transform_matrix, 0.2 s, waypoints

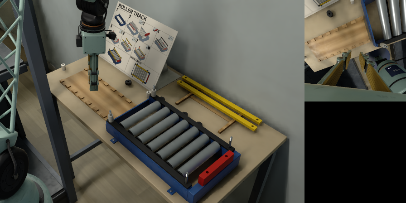R 522 260 162, -10 3 -99, -50 -87 2, 36. Camera -42 -694 990, 52 55 -65, 73 -68 0
matrix: 0.861 -0.498 -0.101 0.522 -0.498 -0.867 0.034 0.260 -0.105 0.021 -0.994 0.162; gripper: 0.036

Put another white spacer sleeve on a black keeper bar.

matrix: 0.856 -0.498 -0.140 0.533 -0.491 -0.867 0.081 0.316 -0.162 -0.001 -0.987 0.152
